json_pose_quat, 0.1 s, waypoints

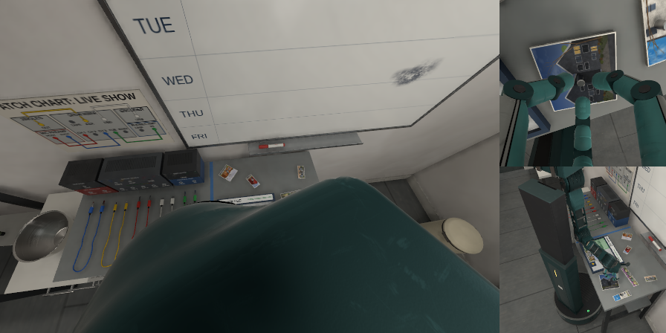R 35 -321 890, -6 -8 -99, -99 -14 7, 25, tips 0 -20 153, 18 10 152, -18 10 153. Base. Head -39 63. Camera 80 -40 1686, 36 -29 -89, -63 -78 0
{"arm": {"position": [0.035, -0.321, 0.890], "rotation": [0.051, 0.754, -0.655, 0.004], "gripper": 0.025, "thumb": [0.000, -0.020, 0.153], "index": [0.018, 0.010, 0.152], "middle": [-0.018, 0.010, 0.153]}, "base": [0.000, 0.000, 0.000], "head": [-0.681, 1.092]}

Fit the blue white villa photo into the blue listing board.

{"arm": {"position": [0.012, -0.375, 0.888], "rotation": [0.045, 0.750, -0.660, 0.003], "gripper": 0.026, "index": [0.019, 0.011, 0.153], "middle": [-0.017, 0.010, 0.152]}, "head": [-0.668, 1.092]}
